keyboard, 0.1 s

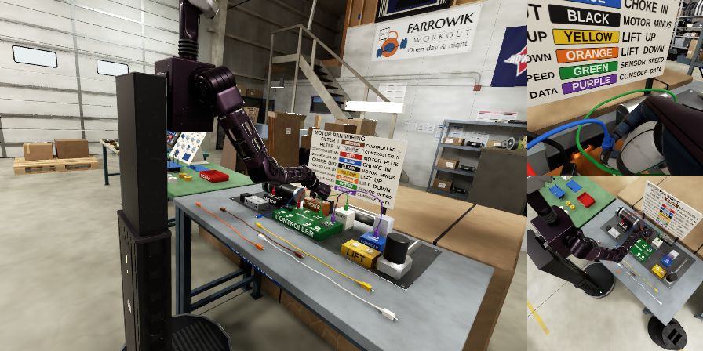R 312 361 1147, 17 78 61, 98 -8 -17, 1, tips 13 30 104, 13 51 105, 6 38 53, -9 36 47, -18 35 43. Base. Camera 463, 2 24 97, 100 -8 0

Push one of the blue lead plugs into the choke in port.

> f2 x1
